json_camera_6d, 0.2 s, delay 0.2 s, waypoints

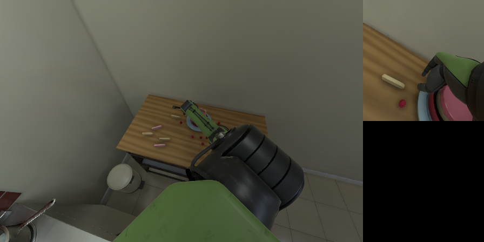R 27 -73 941, -10 51 85, 24 -82 52, 13, tips 15 27 124, 15 67 126, 7 43 72, -10 40 64. Base. Camera 1689, 0 -58 -82
{"arm": {"position": [0.027, -0.073, 0.941], "rotation": [-0.967, -0.252, 0.039, 0.236, -0.822, 0.519], "gripper": 0.013, "thumb": [0.015, 0.027, 0.124], "index": [0.015, 0.067, 0.126], "middle": [0.007, 0.043, 0.072], "ring": [-0.010, 0.040, 0.064]}, "base": [0.000, 0.000, 0.000]}

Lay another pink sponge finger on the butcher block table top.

{"arm": {"position": [0.082, -0.095, 0.923], "rotation": [-0.965, -0.146, 0.220, 0.243, -0.814, 0.527], "gripper": 0.014, "thumb": [0.015, 0.027, 0.124], "index": [0.015, 0.067, 0.125], "middle": [0.006, 0.043, 0.074], "ring": [-0.010, 0.040, 0.066]}, "base": [0.000, 0.000, 0.001]}
